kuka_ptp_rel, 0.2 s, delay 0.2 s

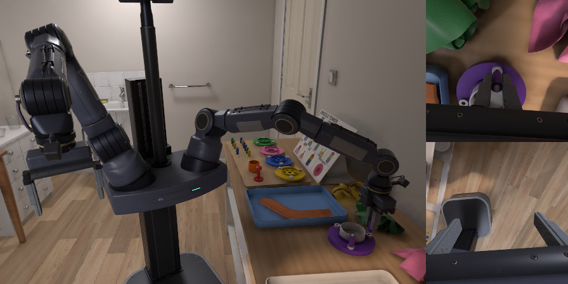R joints 3 9 -8 95 -19 73 -5, 410 -344 1099, 0 0 -100, 0 -100 0, 110. L joints 15 71 -46 39 28 68 28, 598 496 831, 0 0 -100, 91 -41 0, 14. Torso joints 548. Base. Camera 1014 -330 1410, -82 46 -34, 50 87 -3

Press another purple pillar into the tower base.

L: PTP_REL {A1 0.38, A2 0.76, A3 0.22, A4 -0.39, A5 0.07, A6 -0.49, A7 0.08}
L: GRIP(0.0)
